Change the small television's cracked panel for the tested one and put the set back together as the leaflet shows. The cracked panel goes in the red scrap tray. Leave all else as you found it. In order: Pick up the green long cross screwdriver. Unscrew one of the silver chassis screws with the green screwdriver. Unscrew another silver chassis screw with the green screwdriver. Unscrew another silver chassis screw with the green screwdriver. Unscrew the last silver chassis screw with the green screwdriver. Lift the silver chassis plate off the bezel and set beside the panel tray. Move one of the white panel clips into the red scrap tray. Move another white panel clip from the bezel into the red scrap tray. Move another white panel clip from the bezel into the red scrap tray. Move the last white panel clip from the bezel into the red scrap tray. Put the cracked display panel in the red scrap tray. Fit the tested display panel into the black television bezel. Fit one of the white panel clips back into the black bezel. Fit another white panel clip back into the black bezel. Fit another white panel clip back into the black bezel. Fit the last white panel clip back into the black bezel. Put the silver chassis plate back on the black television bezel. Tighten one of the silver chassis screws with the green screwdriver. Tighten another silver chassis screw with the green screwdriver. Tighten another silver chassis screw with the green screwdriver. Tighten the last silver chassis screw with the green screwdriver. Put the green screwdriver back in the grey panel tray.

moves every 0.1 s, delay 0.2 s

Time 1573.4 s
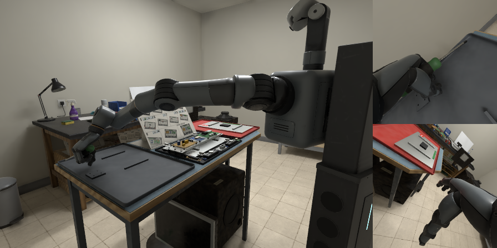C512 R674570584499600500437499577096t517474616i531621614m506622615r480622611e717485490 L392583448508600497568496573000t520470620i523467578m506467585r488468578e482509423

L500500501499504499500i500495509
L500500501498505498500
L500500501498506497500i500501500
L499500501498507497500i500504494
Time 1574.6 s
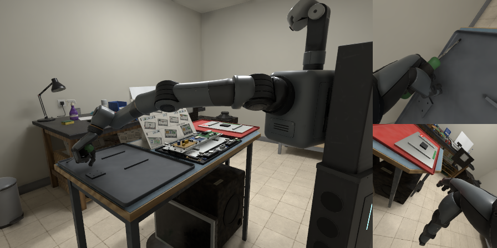C512 R674570584499600500437499577096t517474616i531621614m506622615r480622611e717485490 L392583449515598489581494558000t520470621i523466581m506468587r488469581e482511425

Li500495508
Li500498503
Li500502497
Li500504494
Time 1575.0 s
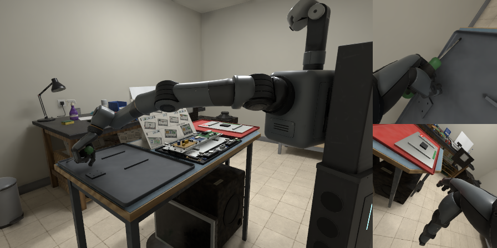C512 R674570584499600500437499577096t517474616i531621614m506622615r480622611e717485490 L392583449515598489582494558000t520470621i524461591m506468587r488469581e482511425

hold
Li500502496
Li500502495
hold
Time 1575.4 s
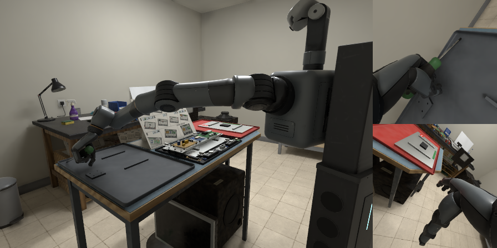C512 R674570584499600500437499577096t517474616i531621614m506622615r480622611e717485490 L392583449515598489581494558000t520470621i524464586m506468587r488469581e482511425

Li500502496
Li500501499
Li500499502
Lt498511502i500500505m500497508r500499506
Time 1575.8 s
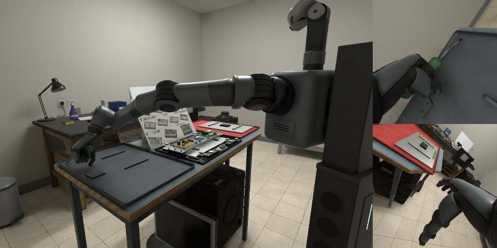C512 R674570584499600500437499577096t517474616i531621614m506622615r480622611e717485490 L392583449515598489581494558000t520470621i523466582m506468587r488469581e482511425

Li500499506m500494510r500495510
Lt498510502i500499506m500494510r500495510
Lt499505501i500498506m500496507r500496508
Li500498506m500498506r500498506
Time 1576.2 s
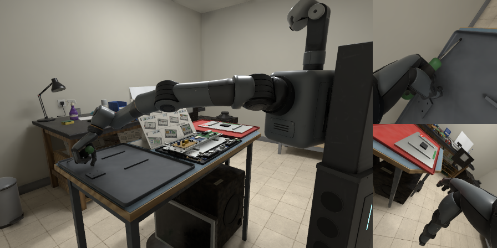C512 R674570584499600500437499577096t517474616i531621614m506622615r480622611e717485490 L392583449515598489581494558000t519479623i523466588m506464595r488467588e482511425

Li500499505m500499505r500499505
Li500501503m500499504r500499505
Li500503501m500499504r500499505
Li500505500m500499505r500499505
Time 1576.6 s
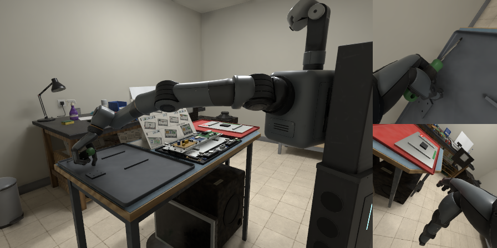C512 R674570584499600500437499577096t517474616i531621614m506622615r480622611e717485490 L392583449515598489581494558003t518482623i523463595m506461602r488464596e482511425

Li500505500r500499505
Lt500499500i500504501m500499504r500498505
Lt500498499i500501503r500498504
Li500497506
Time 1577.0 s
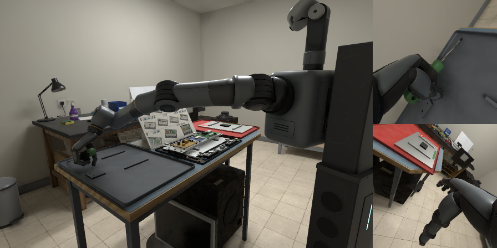C512 R674570584499600500437499577096t517474616i531621614m506622615r480622611e717485490 L392583449515598489581494558002t518482623i523468597m506460608r488462602e482511425

Lt499504500m500495506r500496505
Lt500499501i500492508m500489508r499488508
Lt500499501i501489509m500489508r499488508
Li501489509m500491507r499490507
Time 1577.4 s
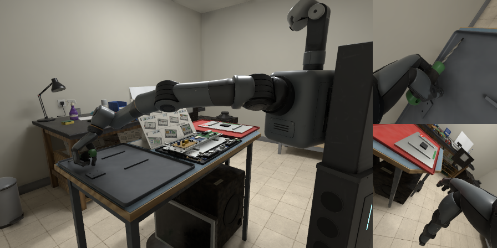C512 R674570584499600500437499577096t517474616i531621614m506622615r480622611e717485490 L392583449515598489581494558005t518482623i523465603m506457613r488459608e482511425

Li501489508m500495505
Li500494505m500496504r500497504
Li500501502m500496504r500497503
Li499507499r500496503
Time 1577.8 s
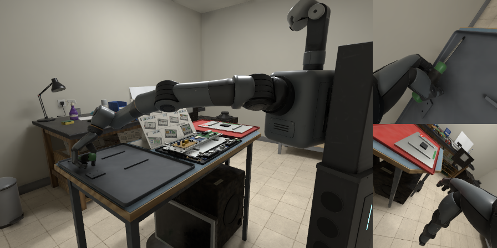C512 R674570584499600500437499577096t517474616i531621614m506622615r480622611e717485490 L392583449515598489581494558015t518481624i524452614m506446621r487447616e482511425

Li499507499r500496503
Li499507499
Lt500500501i499507499
Li499506499
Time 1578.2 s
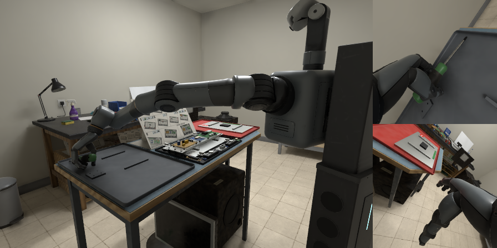C512 R674570584499600500437499577096t517474616i531621614m506622615r480622611e717485490 L392583449515598489581494558016t518481624i524455616m506442625r486443620e482511425

Lt500498501i500502501
Li500499502m500495500r500495500
Li501487506m500492499r499492500
Li501487506m500492500r499491500
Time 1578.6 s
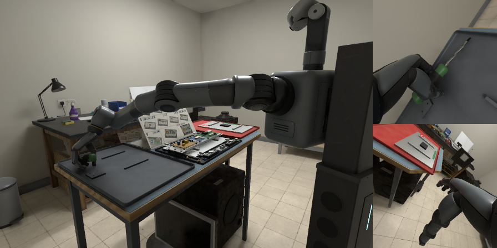C512 R674570584499600500437499577096t517474616i531621614m506622615r480622611e717485490 L392583449515598489581494558017t518483625i523457618m506442625r486442621e482511425

Li501488504m500493500
Li501490502
Lt500499499i501493500m500498500
Li501493500
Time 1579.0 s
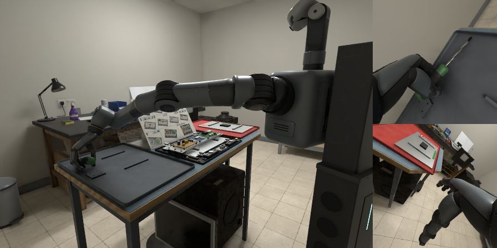C512 R674570584499600500437499577096t517474616i531621614m506622615r480622611e717485490 L392583449515598489581494558026t518480625i524442624m506433625r486433621e482511425

Li501493499
Li501493499
Li501492500
Li500496501
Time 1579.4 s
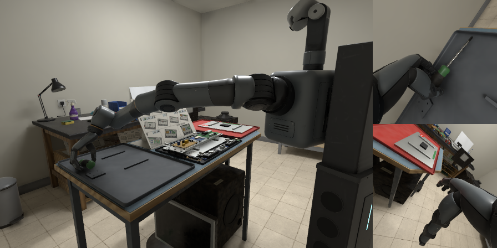C512 R674570584499600500437499577096t517474616i531621614m506622615r480622611e717485490 L392583449515598489581494558031t518480624i525433624m506432625r486432621e482511425

Li500502502
Li500505501
Li499505500
Li499506499
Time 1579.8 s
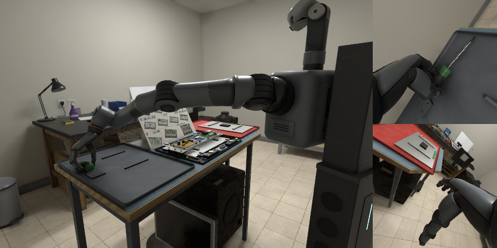C512 R674570584499600500437499577096t517474616i531621614m506622615r480622611e717485490 L392583449515598489581494558033t518480624i526429625m506432625r486432621e482511425

hold
hold
Li500501500
Li500498500
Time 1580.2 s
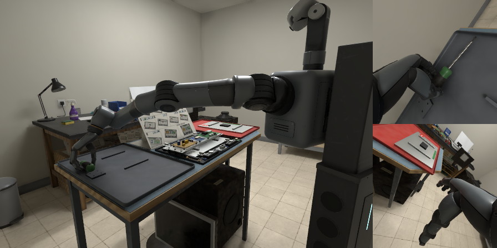C512 R674570584499600500437499577096t517474616i531621614m506622615r480622611e717485490 L392583449515598489581494558031t518480624i525433625m506432625r486432621e482511425

Lt500501500i500497500m500499500r500499500
Lt500502500i500497500m500497500r500497500
Lt500503500i500497500m500496500r500496500
Lt500505500i501495500m500494500r499494500
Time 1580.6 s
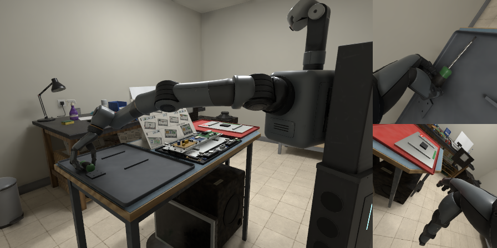C512 R674570584499600500437499577096t517474616i531621614m506622615r480622611e717485490 L392583449515598489581494558033t518481624i526431625m506432625r486432621e482511425

Lt499509500i501487500m500489500r499489500
Lt499512500i501484500m500486500r499487500
Lt499508500i501485500r499489500
Li501488499
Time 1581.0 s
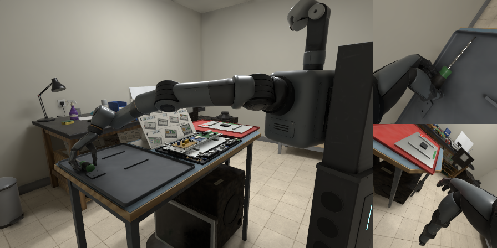C512 R674570584499600500437499577096t517474616i531621614m506622615r480622611e717485490 L392583449515598489582494558048t518487624i526423625m506423625r485423621e482511425

Lr500497500
hold
L500499500t500499500
L500498500i500500501
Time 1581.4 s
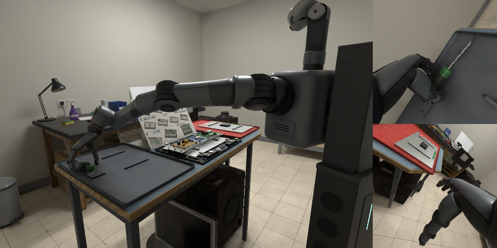C512 R674570584499600500437499577096t517474616i531621614m506622615r480622611e717485490 L392583449515598489582494558065t517493624i528410624m506414625r484414621e482511425

L500496500i500503501
L501495500i500505501
L501492500
L501490500i500503500
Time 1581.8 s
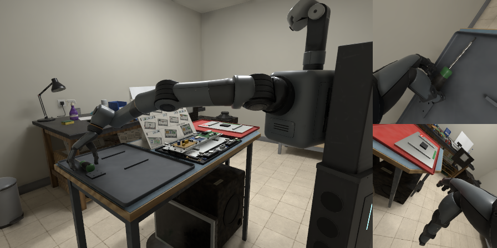C512 R674570584499600500437499577096t517474616i531621614m506622615r480622611e717485490 L392582449515598489581494558064t517493624i527410625m506414625r484414621e482510425

L501489499
L501488500
L502485499
L504482497
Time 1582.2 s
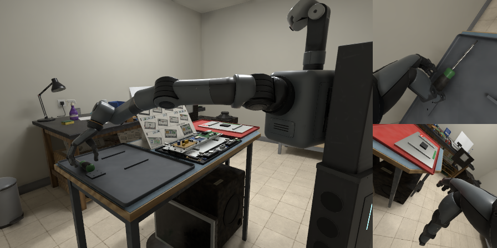C512 R674570584499600500437499577096t517474616i531621614m506622615r480622611e717485490 L392578449515598489581494558062t517493624i527414625m506414625r484414621e482508422

L507480496
L509478495501500501500
L512477493502499502500
L515476491503499503500
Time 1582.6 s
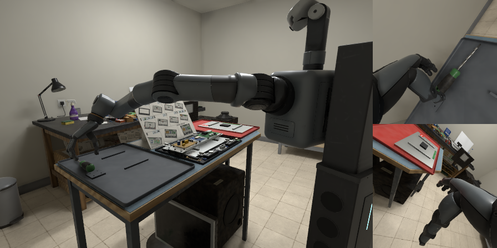C512 R674570584499600500437499577096t517474616i531621614m506622615r480622611e717485490 L394570448514598489582494558062t517493624i527414625m506414625r484414621e482503417

L518475489503499504500
L519475488503499504500
L519474488504498504500
L520473487504498504500
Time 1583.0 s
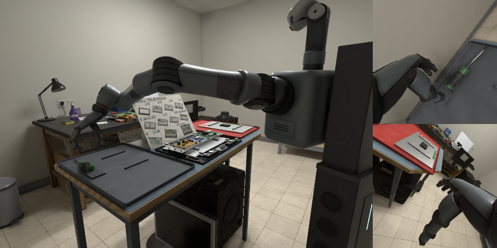C512 R674570584499600500437499577096t517474616i531621614m506622615r480622611e717485490 L401559444509599493581497558062t517493624i527414625m506414625r484414621e484494403

L521475488503499504500
L520477490502499503500
L515482493502499502500
L510488495502499501500
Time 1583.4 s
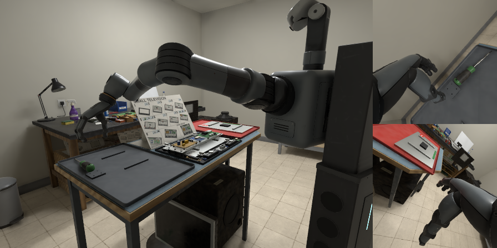C512 R674570584499600500437499577096t517474616i531621614m506622615r480622611e717485490 L410548439501600499580500560062t517493624i527414625m506414625r484414621e490487389

L505494497
L502498499500500500500
hold
hold
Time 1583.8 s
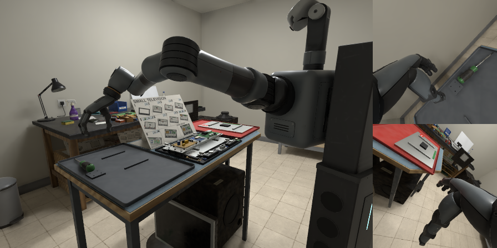C512 R674570584499600500437499577096t517474616i531621614m506622615r480622611e717485490 L414543437499600501579500561062t517493624i527414625m506414625r484414621e494485383

R500500500
hold
hold
hold
